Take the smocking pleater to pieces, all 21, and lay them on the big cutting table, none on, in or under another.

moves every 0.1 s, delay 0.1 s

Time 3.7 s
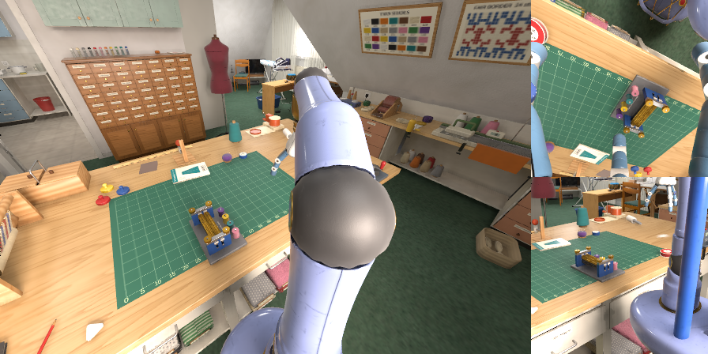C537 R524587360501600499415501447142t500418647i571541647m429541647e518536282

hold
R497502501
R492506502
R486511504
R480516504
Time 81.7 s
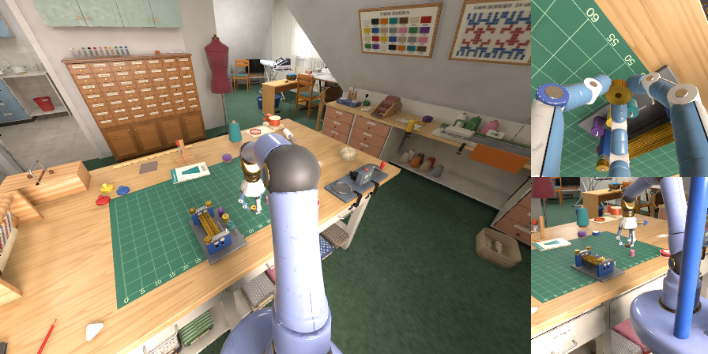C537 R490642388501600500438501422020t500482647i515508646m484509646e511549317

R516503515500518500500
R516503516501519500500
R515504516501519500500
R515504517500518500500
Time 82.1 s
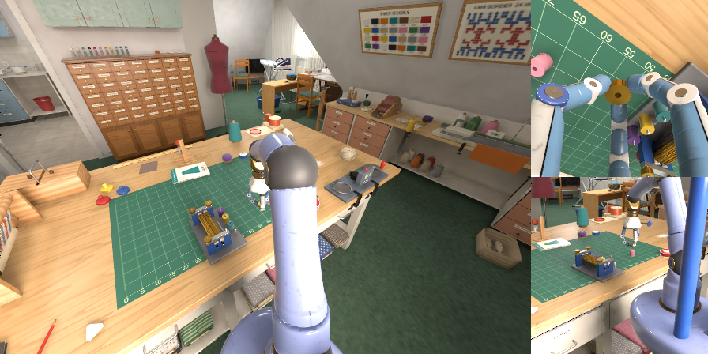C537 R497644394501600499419501442020t500481647i516508646m484509646e512552322

R516504517500518500500
R516503516500519500500
R515503515500519500500
R515504515500519499500
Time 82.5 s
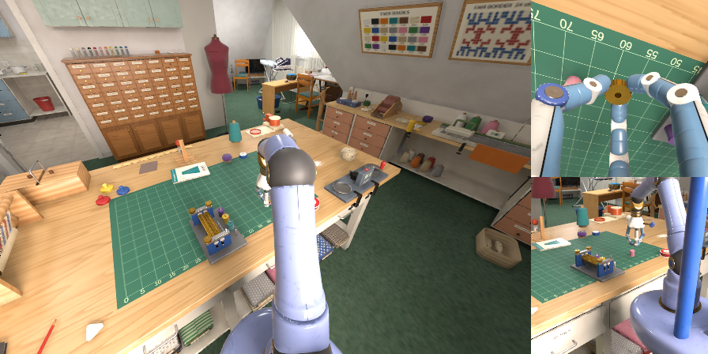C537 R503645402501600498406500467020t500481647i516508646m484509646e512556327

R515505515501518499500
R514506515501518500500
R512507513501519500500
R510509511500519500500
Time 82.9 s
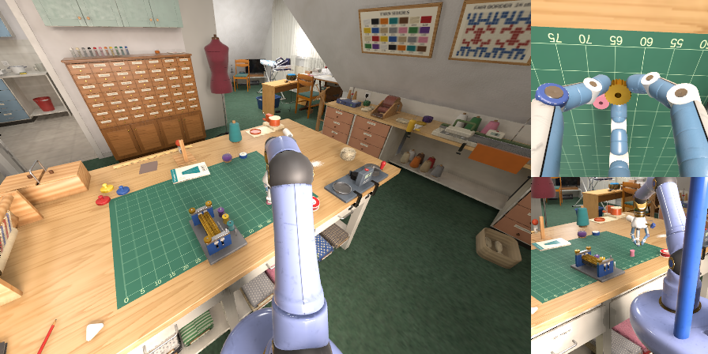C537 R509648408501600499400501494020t500481647i516508646m484509646e513561332

R507513508500519500500e495510509
R505516505500518500500
R503517502501518500500
R502519500501519500500
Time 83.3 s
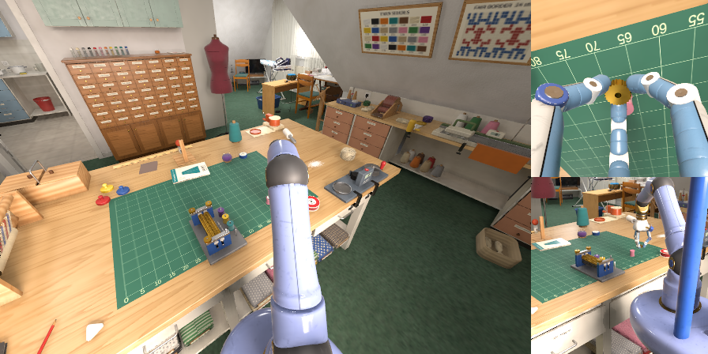C537 R512654412500600498402501522020t500481647i516508646m484509646e511565336

R500520500500519500500
R499519500500518500500
R500517500500516500500
R501514499500514500500
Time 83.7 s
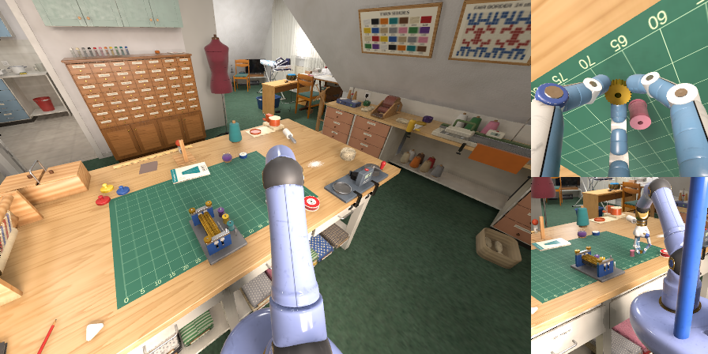C537 R512662412500600498412501548020t500481647i516508646m484509646e510568338

R500513499501511500500
R500513499501507500500
R500510500500503500500
R501506500
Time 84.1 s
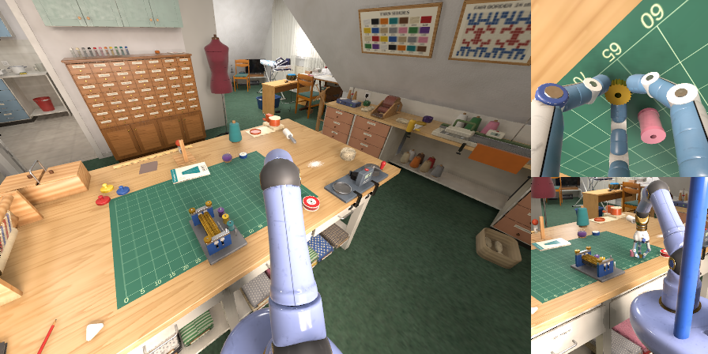C537 R512668412500600499420500559020t500481647i516508646m484509646e509569339

R500503500
hold
hold
Rt500512495i492492495m508492495
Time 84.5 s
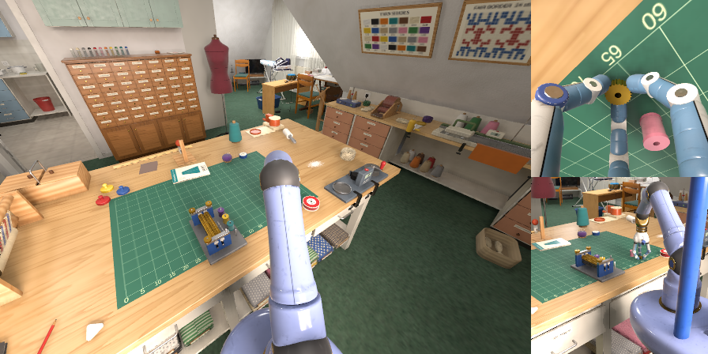C537 R512669412500600499420501560020t500481647i516508646m484509646e509570340

R500501500500501500500t500504499i497497499m503497499
Rt500499500i501500500m499500500
Rt500498500i501500500m499501500
Rt500498500i502500500m498501500
Rt500497500i502501500
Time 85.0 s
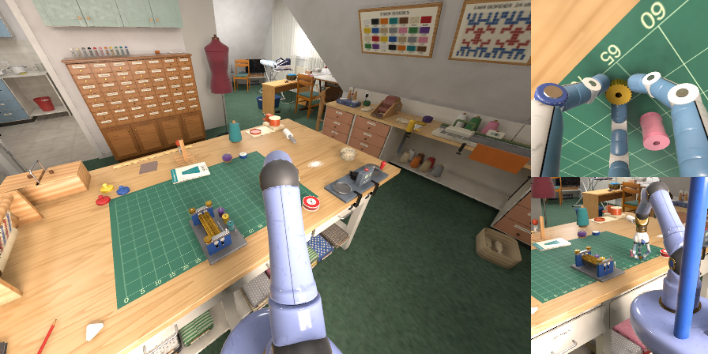C537 R512669412500600499420501560023t500480647i517509646m482510646e509570340

Rt500493500i506503500m495502500
Rt500492500i507505500m493504500
Rt500492500i508505500m492504500
Rt500494500i507505500m493504500
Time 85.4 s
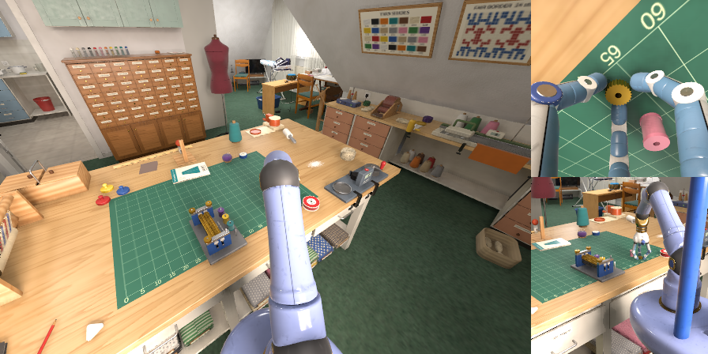C537 R512669412500600499420501560034t500474646i521512646m478512646e509570340

Rm495503500
R500500500t500499501i502502501m499501501
Rt500504499i495497499m505498499
Rt500509497i488493496m513493496
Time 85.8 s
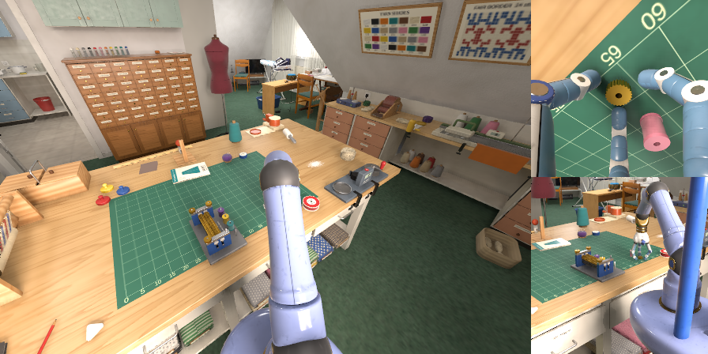C537 R512669412500600499420500560044t500470646i526515646m473515646e509570340

Rt500513495i483490493m517490493
Rt500511496i486492494m514492494
Rt500495503i507504504m493504504
Rt500493504i510506505m490506505
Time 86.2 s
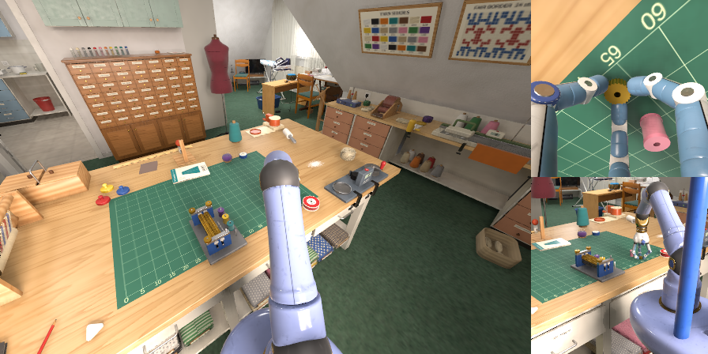C537 R512669412500600499420501560021t500479643i515509642m485509642e509570340

R500499500t500492504i512507505m489507505
R500498500t500496502i505503502m495503502
R500497500
R500496500t500500499
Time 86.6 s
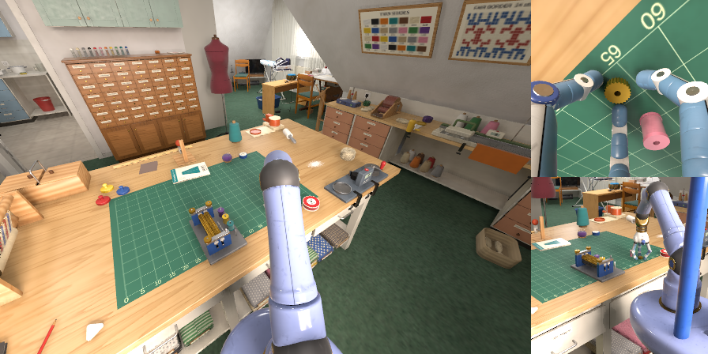C537 R512669412500600499420500560041t500472648i525514647m475514648e509570339

R501494500t500501499i499499499m501499499
R501493500
R500494500i499499499
Rt500501500
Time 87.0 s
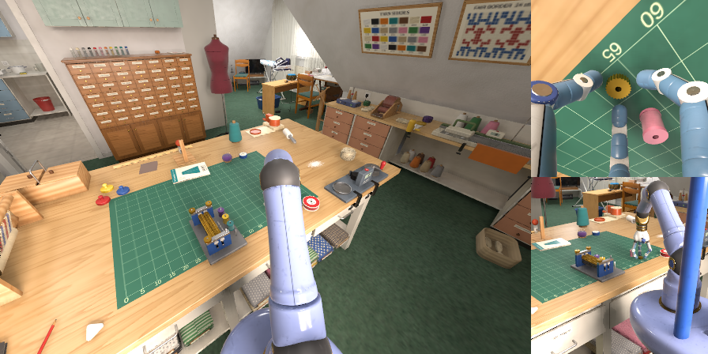C537 R512666412500600499420500560039t500472647i524514647m476514647e509569339

hold
hold
hold
R500490500
R500480499500501500500
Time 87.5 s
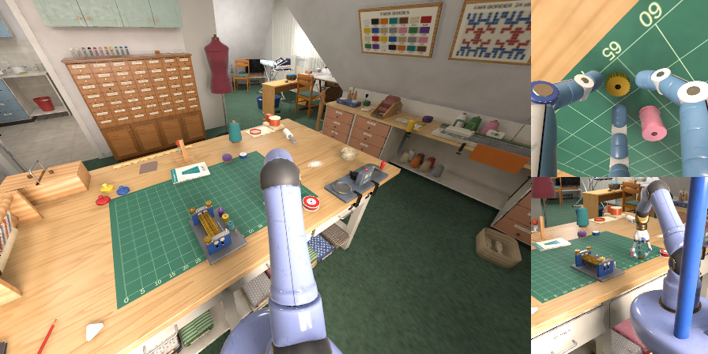C537 R512666412500600499420501560038t500473647i524513646m476513647e509568338

R495477494500507500500
R490479491500514500500
R487482489499518500500
R487486489499519500500
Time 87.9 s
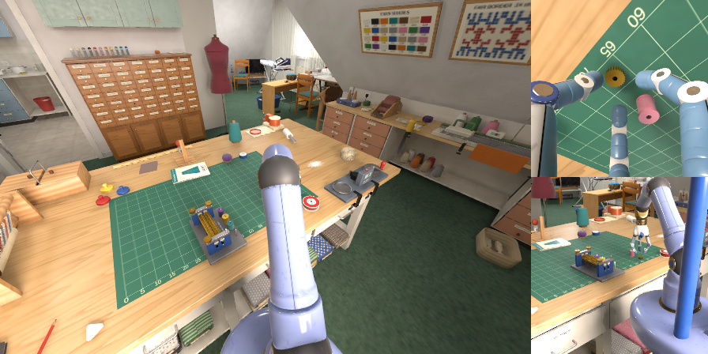C537 R509656410499600499429500571038t500473647i524513646m476513647e506563333

R487490489500519500500
R488491489500519500500
R488490489500519500500
R488489489499520500500
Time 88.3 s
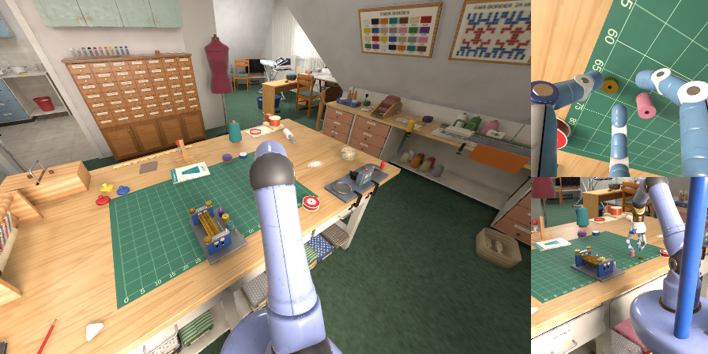C537 R504652406499600499452500588038t500473647i524513646m476513647e502559328

R487489490500519500500
R487490489500519500500
R487489489500520500500
R487490489499520500500
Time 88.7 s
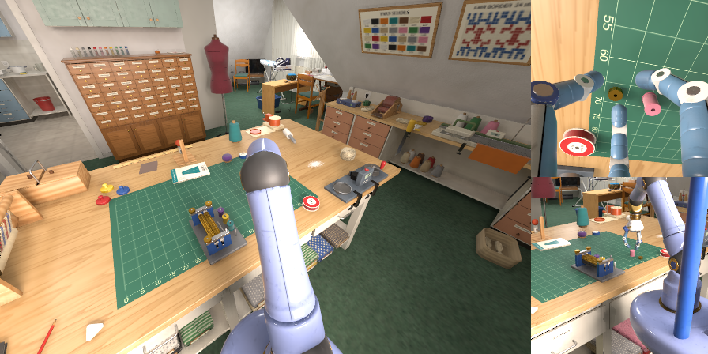C537 R499647401499600500480500598038t500473647i524513646m476513647e499555323

R486489489499519500500
R486489489500519500500
R487490489500519500500
R488490489500519500500
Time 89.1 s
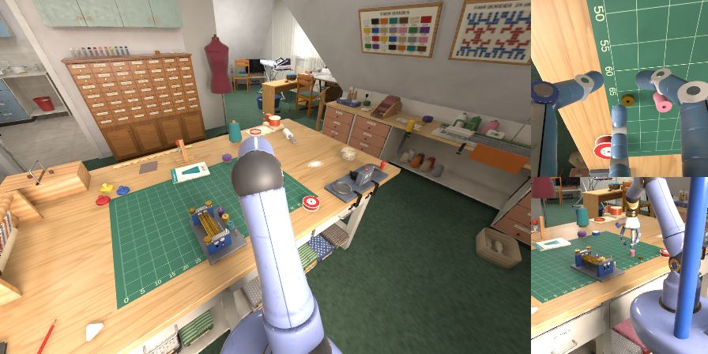C537 R493643397499600500509500600038t500473647i524513646m476513647e496552318

R488490489500519500500
R487489488499520500500
R487490488499519500500
R488492489500519500500
